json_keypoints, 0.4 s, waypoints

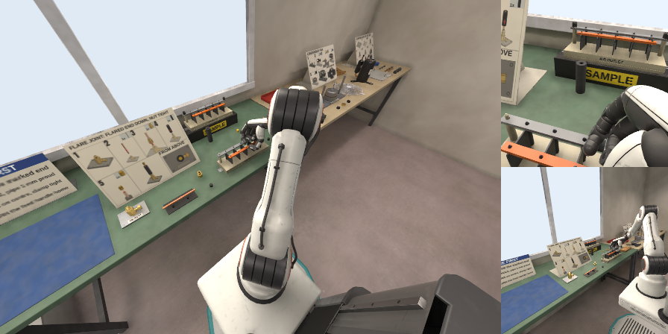R 520 -325 81, 0 52 -86, 100 -2 -1, 11, tips 24 43 155, 25 90 157, 9 62 104, -14 59 91, -30 55 84. Base. Head -41 48. Camera 1 103 669, 50 -44 -75, -66 -76 0
{"arm": {"points": [519.8, -387.1, 183.8, 504.2, -324.9, 81.1, 535.2, -325.4, 80.8], "thumb": [24.5, 43.4, 154.8], "index": [24.6, 89.9, 156.5], "middle": [9.0, 61.6, 104.0], "ring": [-14.2, 59.2, 91.4], "little": [-30.5, 55.5, 83.7]}, "base": [0.0, 0.0, 0.000], "head": [-0.714, 0.839]}

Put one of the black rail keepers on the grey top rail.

{"arm": {"points": [519.8, -387.0, 229.0, 504.2, -325.0, 126.2, 535.2, -325.5, 125.9], "thumb": [24.4, 43.5, 154.8], "index": [24.2, 89.4, 156.3], "middle": [9.0, 61.6, 105.2], "ring": [-14.1, 57.1, 93.7], "little": [-29.9, 56.2, 84.2]}, "base": [-0.1, 0.0, 0.000], "head": [-0.713, 0.839]}
